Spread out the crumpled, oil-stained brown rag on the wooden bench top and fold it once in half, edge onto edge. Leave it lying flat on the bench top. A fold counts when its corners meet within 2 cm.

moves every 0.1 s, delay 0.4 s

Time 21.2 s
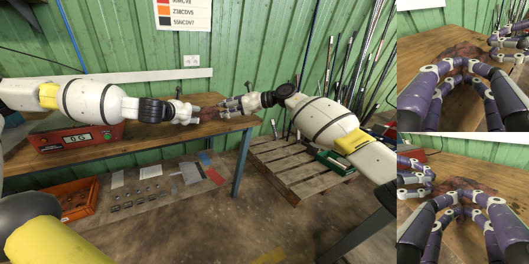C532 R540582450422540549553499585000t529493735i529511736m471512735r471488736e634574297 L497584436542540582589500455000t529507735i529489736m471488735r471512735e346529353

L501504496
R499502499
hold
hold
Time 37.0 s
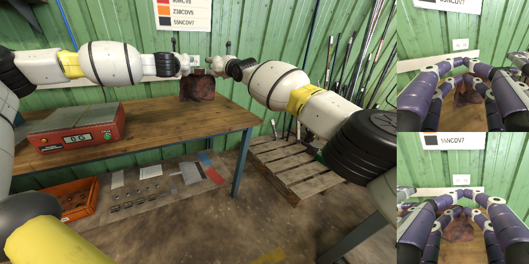C532 R526525497467504594594500533000t529492735i529511736m471511736r471486736e589541306 L480524490512511599599500488000t529509735i529491735m471490735r471515735e363514357

hold
hold
hold
hold
hold
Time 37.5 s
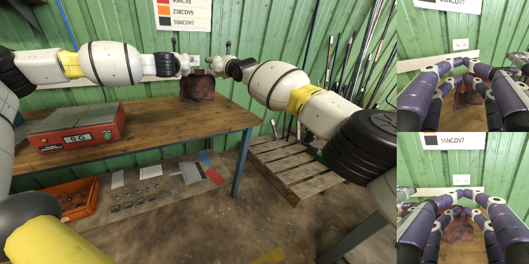C532 R526525497467504594594500533000t529492735i529511736m471511736r471486736e589541306 L480524490512511599599500488000t529509735i529491735m471490735r471515735e363514357

hold
hold
hold
hold
hold
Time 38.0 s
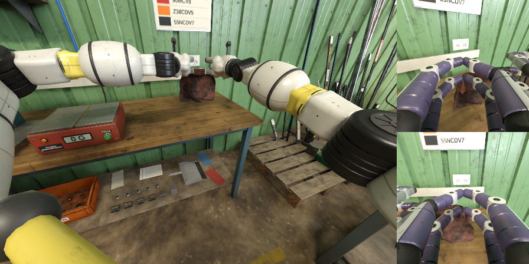C532 R526525497467504594594500533000t529492735i529511736m471511736r471486736e589541306 L480524490512511599599500488000t529509735i529491735m471490735r471515735e363514357

R500509500 L500510500
R500520499 L499520499
R501528498500500499500 L499529497
R501529494499498499500 L500530495500500500500e498510503
R503525489497496498500 L502526489499501500500
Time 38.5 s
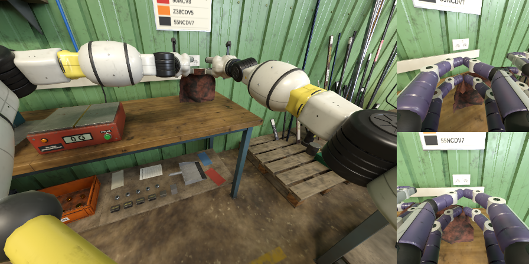C532 R526525497467504594594500533000t529492735i529511736m471511736r471486736e589541306 L480524490512511599599500488000t529509735i529491735m471490735r471515735e363515357

R506522485494495498500e530501496 L505521485497502501500
R506519482493493497500e532504495 L505519482496502501500
R507521478491491496500 L506521479495503501500
R508523476491489496500 L507525476494504501500
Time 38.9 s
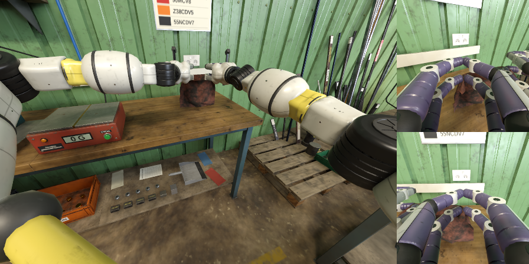C532 R526537495465506594594500535000t529492735i529511736m471511736r471486736e597544306 L481537487513511598599500487000t529509735i529491735m471490735r471515735e361519358

R508527473492487496500 L508528473492506502500e489503495
R510529471493486496500 L510529470492507502500e489501494
R510528471493485495500 L510529470492507502500e489501494
R509529470493484495500 L510530468491507502500e490503495
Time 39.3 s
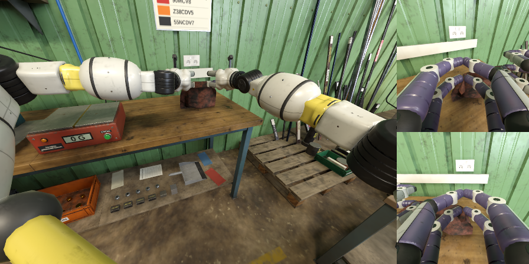C532 R529545488458516590591499542000t529492735i529511736m471511736r471486736e610547304 L483545479516516597599500483000t529509735i529491735m471490735r471515735e358521357

R509528471493484496500 L510529468491507502500e490503495
R510529472494484497500 L510529467492507502500e491503495
R509527471495484497500 L510528467495507502500e491505496
R509528471496485498500 L511528467496508502500e491508497
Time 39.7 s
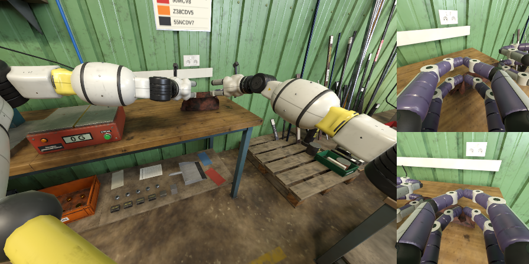C532 R532558476445527579582498558000t529492735i529511736m471511736r471486736e622558302 L487558466525527593596501474000t529509735i529491735m471490735r471515735e353523355

R509527470497485498500 L511528466496508502500e491507497
R509525472497485498500 L510525468496507501500e491506497
R508522475497486498500 L509524471496507501500
R507519478498489499500 L508520475497505501500
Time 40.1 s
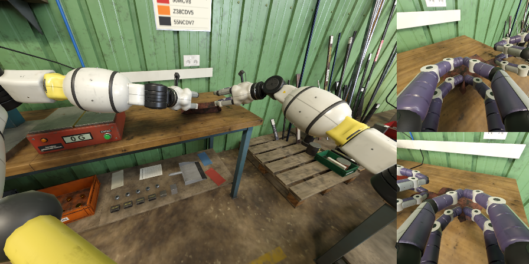C532 R536571463432536564568499573000t529492735i529511736m471511736r471486736e629567299 L492571451533535587593501464000t529509735i529491735m471490735r471515735e349525353

R506515479 L507516478
R506512481 L506512481500501500500
R505509483500498501500 L504510484
R503507487 L503509488500501500500
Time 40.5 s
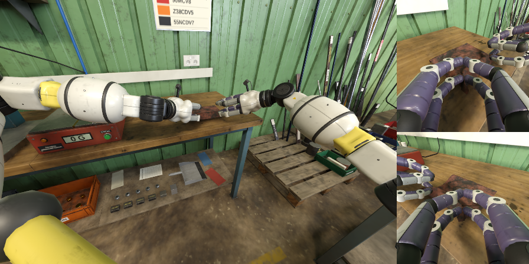C532 R540582450423540549553499584000t529492735i529511736m471511736r471486736e633573297 L497582437542539582589500455000t529509735i529491735m471490735r471515735e347529353

R503505493
L500501499
R499501499
L500501500
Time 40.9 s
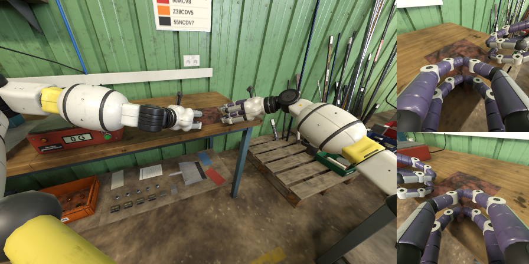C532 R542587444422539548552499585000t529492735i529511736m471511736r471486736e641579292 L499587430543539582589500454000t529509735i529491735m471490735r471515735e348531354

hold
Rt500523488i500465481m500465481r500537481 Lt500477488i500535481m500534482r500464482
R500501500t500505494i500486490m500486490r500516490 Lt500495494i500513491m500513491r500484491
Rt500482499i500513497m500513497r500490497 L499501500t500513498i500486498m500486498r500509498
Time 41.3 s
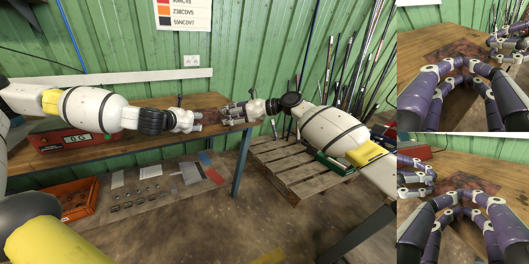C532 R542587443421539548552500586000t529492735i529511736m471511736r471486736e641579292 L499587429543539582588500453000t529509735i529491735m471490735r471515735e348531354

Rt500473500i500525499m500525499r500478499 Lt500522500i500475500m500474500r500520500
Rt500477502m500528502r500475502 Lt500523502i500474502m500472502r500524501
Rt500488501m500524502r500478502 Lm500477501r500522501
Ri500505501m500514501r500486501 Lm500486500r500514500
Rm500508500
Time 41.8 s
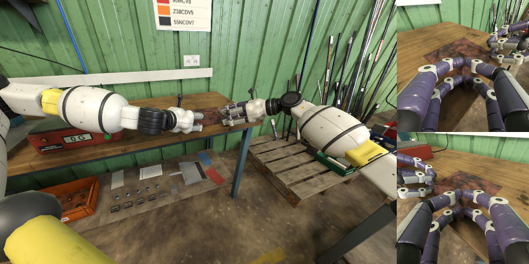C532 R542587443421539547551500586030t529471734i529526733m471526733r471473733e641579292 L499587429543539581588500453026t529527734i529475734m471474734r471526734e347531354

R500500500m500504500r500496500 Lm500496501
Rm500501500r500499500 Lm500500501r500502501
R501500500m500498501r500501501 L499500499m500502501r500499501
R502500501m500496501r500502501 L498501498m500503501r500498501e499497498
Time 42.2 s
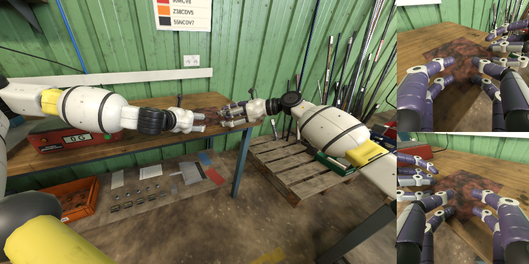C532 R542587443421539547551500586045t529464735i529536735m471543734r471457734e641579293 L499587429543539581588500453046t529536735i529464735m471457734r471542734e347531354

R503500500m500495501r500503501 L497501498m500503501r500497501
R504501500m500495500r500504500 L497501498m500504500r500496500
R504501500m500496500r500504500 L497501499m500504500r500496500
R503501500m500496499r500504499 L498501499r500496500
R503501500r500504499 L498501498m500503500
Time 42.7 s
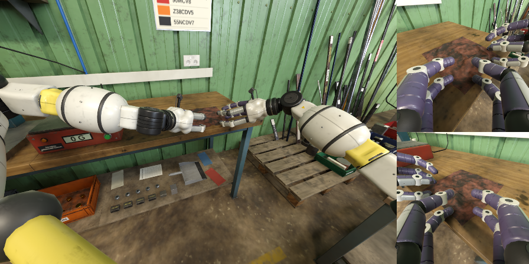C532 R543587443421539547551500586045t529464735i529536735m471541735r471458735e641579292 L498587429543539581588500453046t529536735i529464735m471459735r471541735e347530354

R504500501 L497501498r500497500
R504500501m500498500r500503500 L497501499
R503500500m500499500r500502500 L497501499
R502500500 Lm500500499
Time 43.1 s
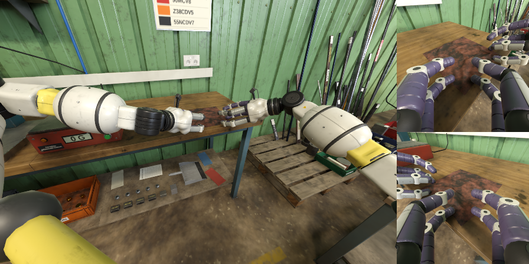C532 R544587443421539547551500586045t529464735i529536735m471536735r471463735e642579292 L497587428543539581588500453046t529536735i529464735m471464735r471537735e345530353

L499501499
R501497500m500501500 L500497500r500500499
R500488500r500500499 L500488500
R500480500r500499500 L500481500m500499500
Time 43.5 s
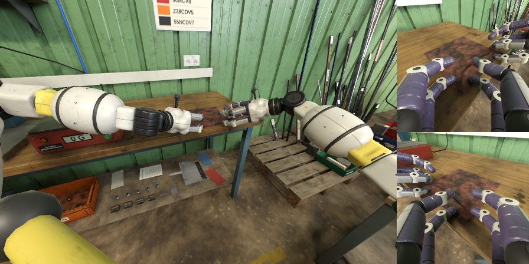C532 R546587443421539547551500586045t529464735i529536735m471535734r471465735e642579292 L496587427543539581588500453046t529536735i529464735m471465735r471535735e344531352

R500478500 L500479500r500501500e498488495
R500484500 L500484500
L500492501
R499499500
